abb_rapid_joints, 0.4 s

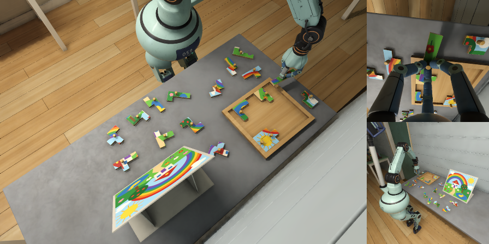R joints -23 36 96 -6 39 52, 463 210 84, 0 0 -100, 91 -42 0, 7, tips 0 -11 146, 11 7 146, -9 5 147. Torso joints 255. Base. Camera 679 -517 932, -34 25 -91, 63 78 -2
MoveAbsJ [-23.4,36.3,96.4,-6.0,39.4,52.4], vmax, fine, tool0;
g_MoveTo 7.4;
Set_thumb [0.0,-11.4,146.2];
Set_index [11.3,6.7,145.9];
Set_middle [-9.3,4.8,146.6];
Set_torso [255.0];
Set_base [0.0,0.0,0.0];

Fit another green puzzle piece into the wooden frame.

MoveAbsJ [-22.1,36.5,95.8,-5.6,39.6,33.8], vmax, fine, tool0;
g_MoveTo 0.0;
Set_thumb [0.0,-5.8,143.6];
Set_index [5.0,3.0,142.4];
Set_middle [-1.9,0.5,142.2];
Set_base [0.0,-0.2,0.0];
